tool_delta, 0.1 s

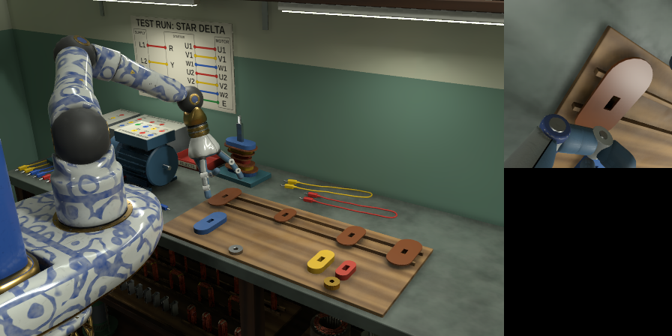R -128 647 1392, 21 97 -15, 79 -26 -56, 115, tips 0 27 99, 73 42 146, -73 42 146. Base. Camera 693, -1 39 92, 100 3 0

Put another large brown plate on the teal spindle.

R500500502500500500501t500501501i499500500m500500500 B500500500
